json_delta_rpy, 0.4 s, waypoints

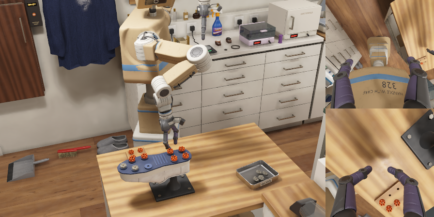R 167 -499 892, 17 -7 -98, -35 -94 0, 36, tips 0 -27 146, 0 26 147. L 283 -28 1268, 0 0 -100, 0 -100 0, 126, tips 0 75 146, 0 -74 147. Base. Camera 361 -1873 1880, -14 86 -50, 99 14 -4

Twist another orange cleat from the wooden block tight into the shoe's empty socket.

{"right": {"position": {"x": -152.4, "y": -13.7, "z": -13.7}, "rotation": {"roll": 3.3, "pitch": 8.0, "yaw": 0.3}, "thumb": {"thumb_x": 0.0, "thumb_y": -0.5, "thumb_z": 0.0}, "index": {"index_x": 0.0, "index_y": 0.7, "index_z": 0.1}}, "left": {"position": {"x": -0.1, "y": 0.0, "z": 0.1}}}
